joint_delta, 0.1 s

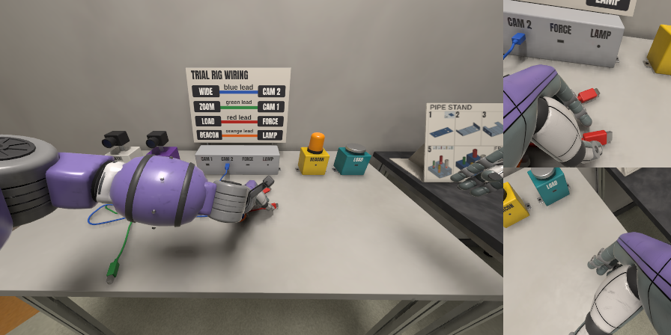R joints 124 89 -54 113 -77 98 -90, 419 -344 242, 5 66 -75, 61 -62 -50, 96, tips 15 -12 123, 21 106 124, 4 106 125, -13 107 122. L joints 128 27 -112 109 31 -54 142, 585 -47 27, 20 -61 -77, -95 -32 0, 11, tips 15 -28 124, 15 -65 126, 7 -43 74, -10 -40 66. Torso joints 328. Base. Camera 203 1 390, 85 1 -52, 1 -100 0

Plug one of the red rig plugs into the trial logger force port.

R500500500500500499500500i500500500r500500500 L484494498490482502508501t499501500i500500500m500500499r500500500 B500500500
